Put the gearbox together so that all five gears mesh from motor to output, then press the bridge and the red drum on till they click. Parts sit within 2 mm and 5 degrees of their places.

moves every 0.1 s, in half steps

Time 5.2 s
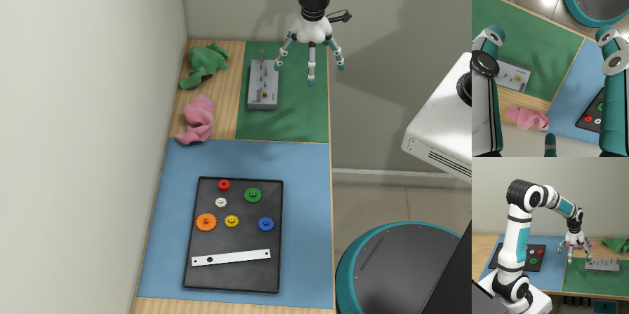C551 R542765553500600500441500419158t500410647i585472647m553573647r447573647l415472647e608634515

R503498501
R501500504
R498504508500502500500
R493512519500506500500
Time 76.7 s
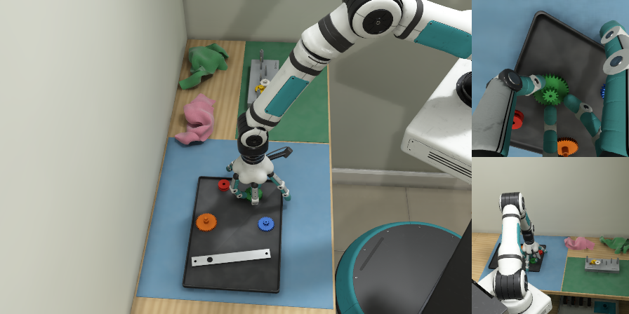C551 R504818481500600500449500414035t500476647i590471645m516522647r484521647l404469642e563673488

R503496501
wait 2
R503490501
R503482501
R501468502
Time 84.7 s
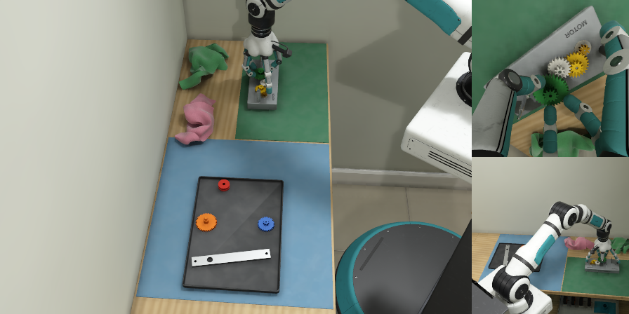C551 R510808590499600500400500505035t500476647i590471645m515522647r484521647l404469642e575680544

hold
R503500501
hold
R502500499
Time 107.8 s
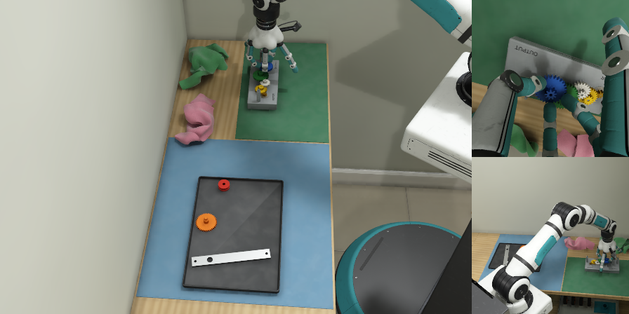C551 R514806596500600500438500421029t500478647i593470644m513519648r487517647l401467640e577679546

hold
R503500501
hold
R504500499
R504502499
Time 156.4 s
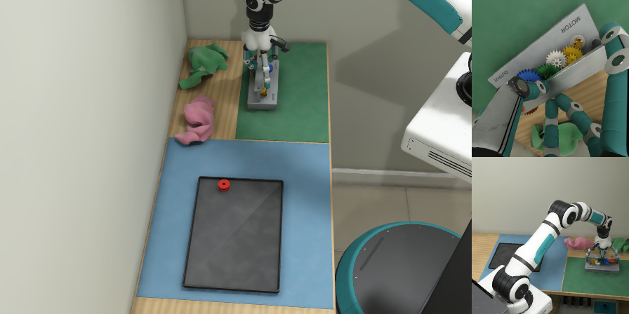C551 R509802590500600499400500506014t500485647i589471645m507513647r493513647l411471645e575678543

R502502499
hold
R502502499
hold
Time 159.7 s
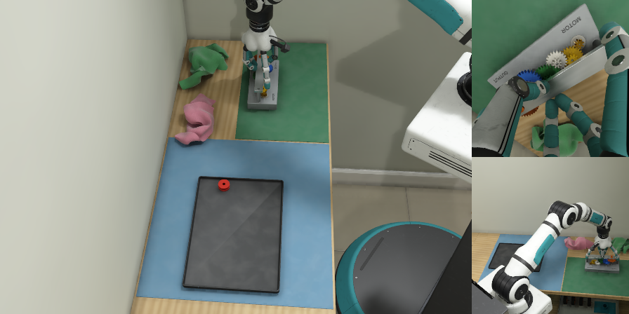C551 R509803590500600500400500506014t500485647i589471645m507513647r493513647l411471645e575679543

R503498501500500500500
hold
hold
hold
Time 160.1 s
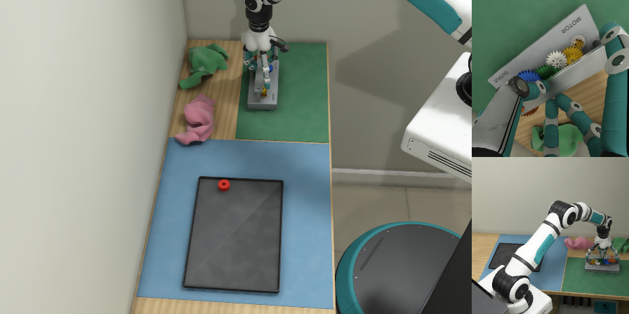C551 R509803590501600500400501506014t500485647i589471645m507513647r493513647l411471645e575679543

hold
hold
R502498499499500503500
hold
hold
R503496501
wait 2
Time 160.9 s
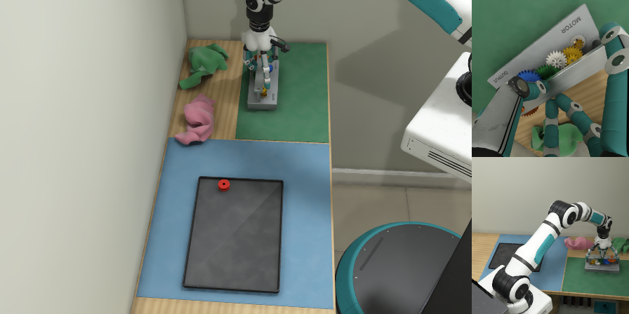C551 R509803590500600499400500506014t500485647i589471645m507514647r493513647l411471645e575678543

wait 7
Rt500512493i502499499m496490494r505490494l497499499
Rt500505496i510496495m499495497r501495497l491497496
R503498501t500498499i519494488m503500499r497500499l483495491
Rt500495500m505502500r496503500l482494488
Rt500495500i512496491m505503500r495503500l486496490
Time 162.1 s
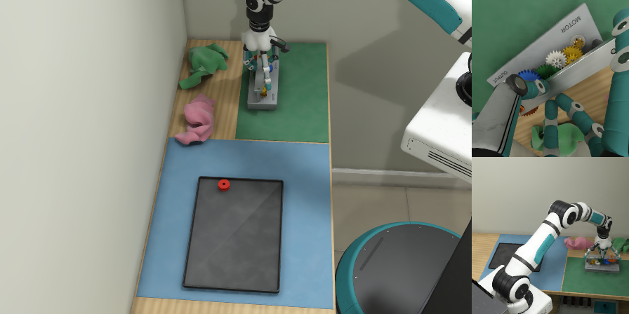C551 R509803590499600499400499506015t500484646i601467638m508513646r492513646l399467639e575678543

Ri508497493l492497492
Rt500499500i506498495r499501500l493498494
Rl496499496
Rl496499496
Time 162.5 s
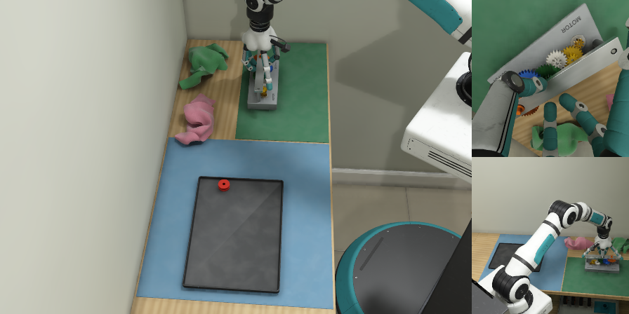C551 R509803590499600499400499506024t500480647i613463629m512516646r488516646l390465632e575678543

Rl497499497
Rl498499498
R503496498
Rl497499497
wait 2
R503490501
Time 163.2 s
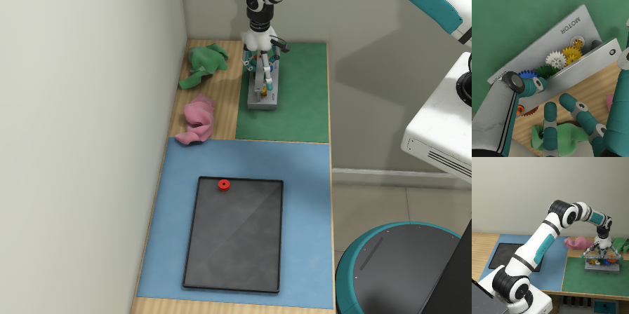C551 R509803590499600499400499506024t500480647i613463629m512516646r489516646l389464631e575678543

R503480501
R502466499
R499458496
R495458474500498500500
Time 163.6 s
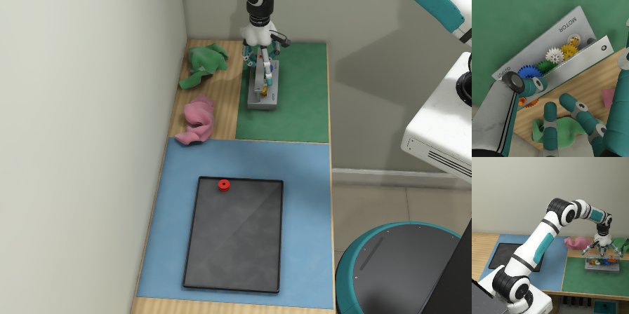C551 R509798590499600499400499506024t500480647i613463629m512516646r489516646l389464631e577674542

R492464452500496500500
R489478436500490500500
R486494428500486500500
R484504424500486500500
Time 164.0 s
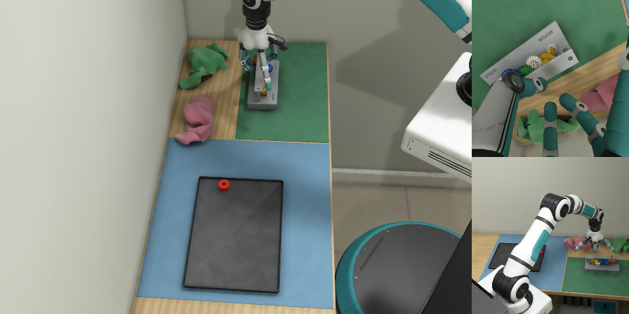C551 R505792577499600500400499499024t500480647i613463629m512516646r489516646l389464631e576668535

R484506424500486500500t500501500m499499500l498499498
R484504424500486500500t500503499i499500501m499498499r501498499
R484504424500486500500t500501500i500500501m500499500r500499500
R484506424500486500500
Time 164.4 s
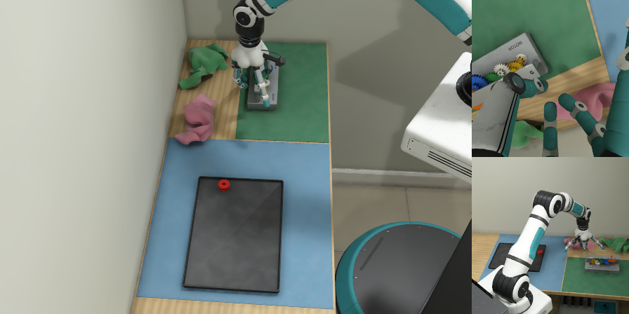C551 R501794560499600500401500489021t500482646i613463629m511515646r489515646l388464630e573666527

R484506424500484500500m500500501
R482504426500484500500
R483504423498486501500i501500499
R485502423498486501500
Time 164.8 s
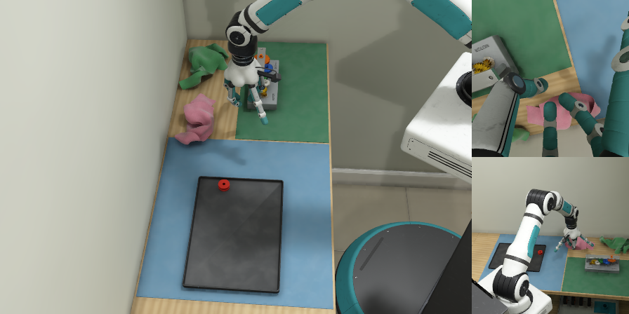C551 R497795546500600501402500479022t500481646i612464630m512515647r489515646l388463630e571666519

R484500424500486500500
R484502424500486500500
R485504426500484500500i502499498
R485504426500484500500
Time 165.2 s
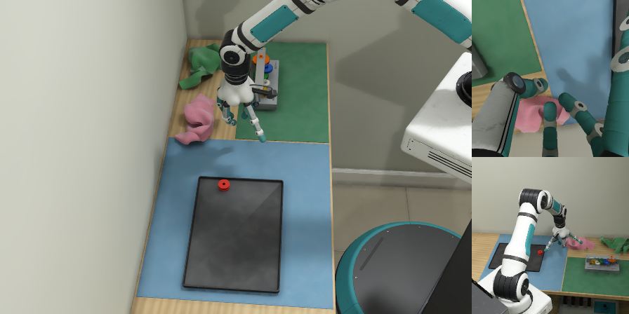C551 R493796527500600501406500467022t500481646i611464631m512515647r489515646l388463630e568666511

R483504427498486501500
R485504426498486501500i501500499
R485504426500486500500
R483502423500486500500
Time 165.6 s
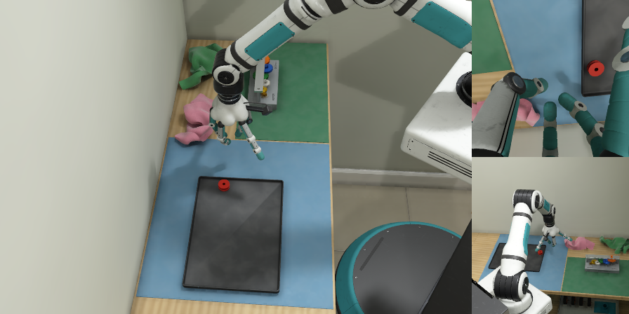C551 R488798511500600501410500457022t500481646i612464630m512515647r489515646l388463630e566668503

R482504421500484500500
R484510422500484500500
R484518429498486501500i502499498
R490538449498490501500
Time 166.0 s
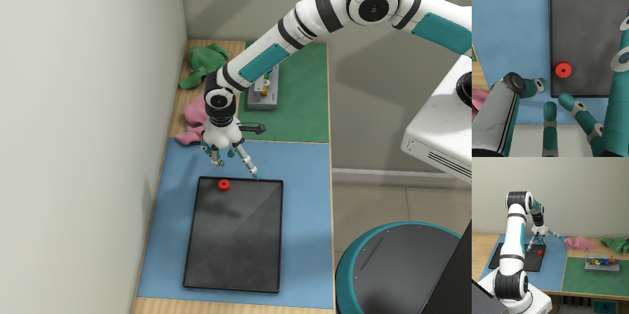C551 R484800494500600501415500447022t500481646i611464631m512515647r489515646l388463630e563672495

R495556470500494500500
R498558487
R501548497
R504530502
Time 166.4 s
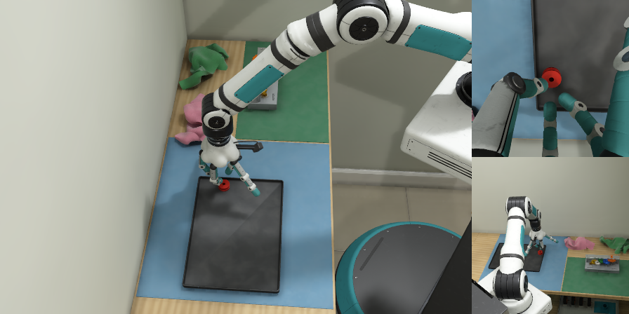C551 R483812490500600501417501445022t500481646i613463629m512515647r489515646l388463630e559681493

R504516502
R503506501
hold
hold
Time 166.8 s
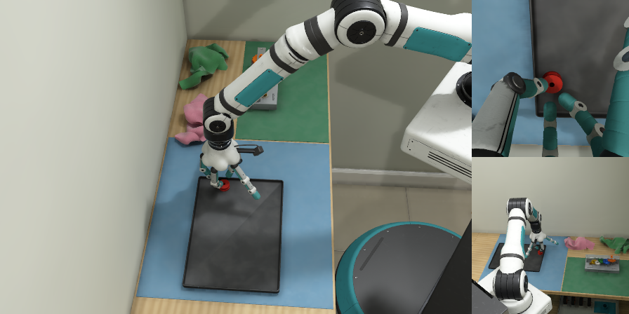C551 R483815490500600501417501445022t500481646i613463629m512515647r489515646l388463630e558683493

hold
R503498501498498501500
R503500501
R504504499
R506506498
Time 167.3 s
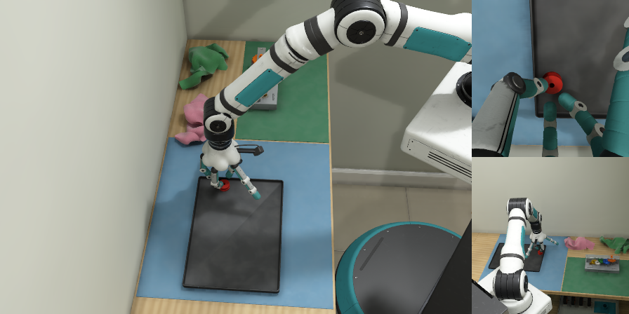C551 R483815490500600500417500444022t500481646i613463629m512515647r489515646l388463630e558683493

R507506496
R503504498
R503504501
R503504501
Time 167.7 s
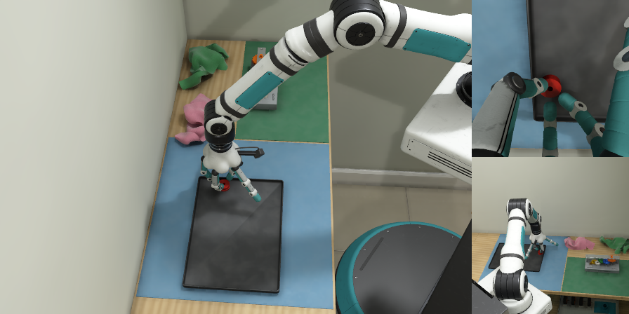C551 R483817490500600500417500444022t500481646i613463629m512515647r489515646l388463630e558684493

R503502501
R503500501498500501500
R503500501
hold
